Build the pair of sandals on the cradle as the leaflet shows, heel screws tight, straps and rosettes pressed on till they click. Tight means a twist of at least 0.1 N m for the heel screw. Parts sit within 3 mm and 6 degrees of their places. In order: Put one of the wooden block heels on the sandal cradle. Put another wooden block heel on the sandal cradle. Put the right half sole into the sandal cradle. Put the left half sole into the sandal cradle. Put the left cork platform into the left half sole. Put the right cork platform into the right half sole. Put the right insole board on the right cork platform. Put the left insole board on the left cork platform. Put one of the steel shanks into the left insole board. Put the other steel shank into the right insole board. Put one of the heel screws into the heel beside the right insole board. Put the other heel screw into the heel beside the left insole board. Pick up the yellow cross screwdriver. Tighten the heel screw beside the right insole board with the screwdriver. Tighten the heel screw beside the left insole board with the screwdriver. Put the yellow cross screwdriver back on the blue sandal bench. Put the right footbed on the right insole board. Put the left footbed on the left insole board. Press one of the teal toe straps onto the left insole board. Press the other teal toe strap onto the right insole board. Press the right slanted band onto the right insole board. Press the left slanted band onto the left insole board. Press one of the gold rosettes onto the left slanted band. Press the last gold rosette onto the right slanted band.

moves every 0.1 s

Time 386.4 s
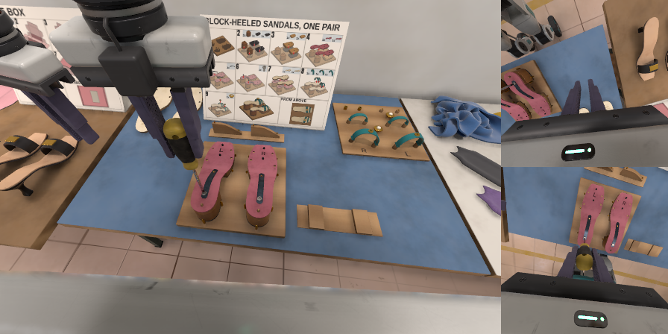C555 R476563301500600502600500507032e550489289 L415580321499600500404499528019e374522263 E503555

R500500500500455500500
R500500500500455500500
R500500500500455500500
R500500501499455500500
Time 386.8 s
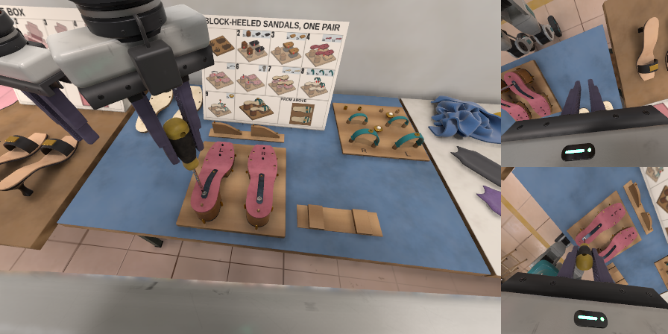C555 R477563301499600502573500569032e551495293 L415580321499600500404499528019e374522263 E503555

R501500501499455500500
R500500499500455500500e502508505
R500500499500455500500
R500500500500455500500
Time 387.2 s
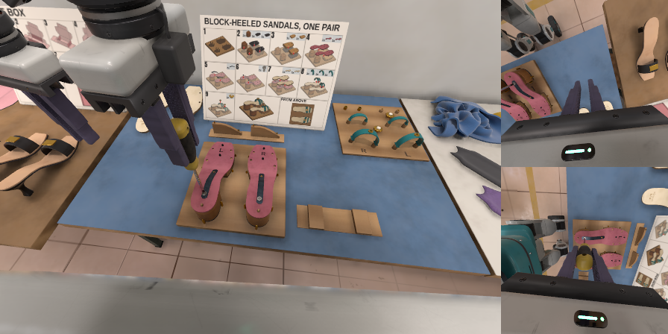C555 R478563302498600500513500599032e551499296 L415580321499600500404499528019e374522263 E503555

R500500500500455500500
R500500499500455500500
R500500499500455500500
R500500501499455500500
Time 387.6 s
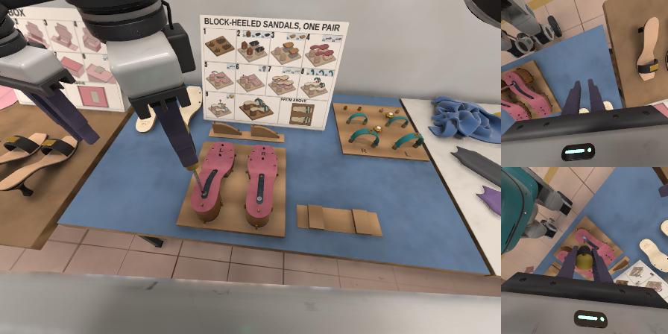C555 R479563303498600499447500585032e551504298 L415580321499600500404499528019e374522263 E503555

R501500502499455500500
R500500500500455500500
R500500499501455500500
R499499500500455500500
